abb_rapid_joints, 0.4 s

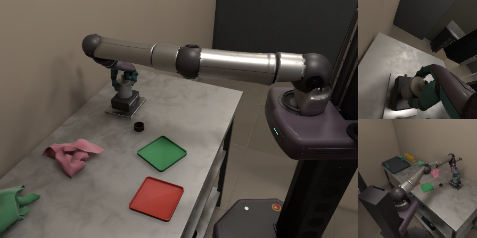R joints 10 89 -75 16 41 101 111, 650 -296 109, 0 -1 -100, -75 -66 1, 53, tips 16 12 124, 24 79 125, 7 80 126, -10 43 55, -22 42 51. Torso joints 729. Base. Camera 482 784 766, -4 -79 -61, -100 4 2
MoveAbsJ [9.7,88.5,-75.4,15.9,40.7,101.3,110.8], vmax, fine, tool0;
g_MoveTo 52.8;
Set_thumb [16.0,11.5,124.5];
Set_index [24.5,78.9,125.5];
Set_middle [6.8,79.7,125.7];
Set_ring [-9.8,43.0,55.5];
Set_little [-22.0,41.9,51.0];
Set_torso [729.0];
Set_base [0.0,0.0,0.0];

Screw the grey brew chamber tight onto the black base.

MoveAbsJ [-0.9,85.9,-75.5,36.2,38.8,85.5,92.8], vmax, fine, tool0;
g_MoveTo 68.7;
Set_thumb [15.5,4.6,124.5];
Set_index [23.7,89.2,125.4];
Set_middle [6.8,88.4,125.7];
Set_ring [-9.8,41.0,59.5];
Set_little [-21.0,39.9,54.0];
Set_base [0.0,0.1,0.0];
